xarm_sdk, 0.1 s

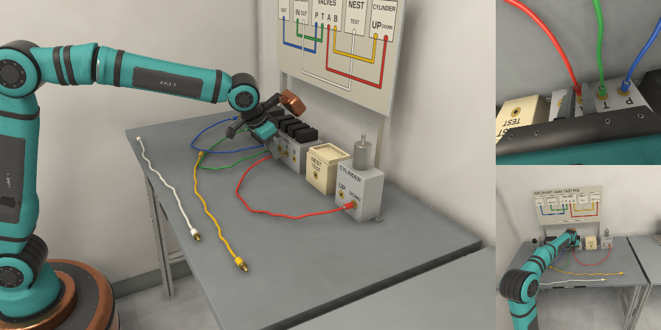R 828 -219 50, 42 0 -91, 1 100 0, 13. Camera 309 -1165 558, 37 81 -45, 90 -43 -4
arm.set_servo_cartesian([827.5, -218.9, 49.7, 179.7, 25.1, 179.2])
arm.set_gripper_position(100)

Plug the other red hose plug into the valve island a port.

arm.set_servo_cartesian([828.8, -218.7, 49.2, 179.9, 25.0, 179.0])
arm.set_gripper_position(0)
